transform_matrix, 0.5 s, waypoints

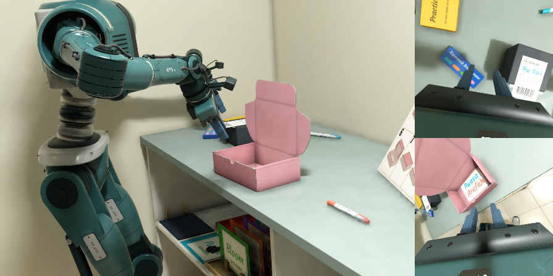R 380 -169 982, 37 41 -83, 9 -91 -41, 30. L 379 472 909, 37 15 -91, 39 -92 0, 42. Base. Camera 377 -1607 1338, -2 97 -25, 100 0 -8
right matrix: 0.926 0.090 0.367 0.380 -0.075 -0.908 0.413 -0.169 0.370 -0.409 -0.834 0.982; gripper: 0.030
left matrix: 0.842 0.389 0.373 0.379 0.358 -0.921 0.153 0.472 0.404 0.004 -0.915 0.909; gripper: 0.042
base: 0.000 0.000 0.000

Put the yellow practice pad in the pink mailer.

right matrix: 0.926 0.090 0.367 0.380 -0.075 -0.908 0.412 -0.169 0.370 -0.409 -0.834 0.982
left matrix: 0.828 0.425 0.367 0.402 0.390 -0.905 0.170 0.547 0.404 0.002 -0.915 0.889; gripper: 0.105
base: 0.000 0.000 -0.001
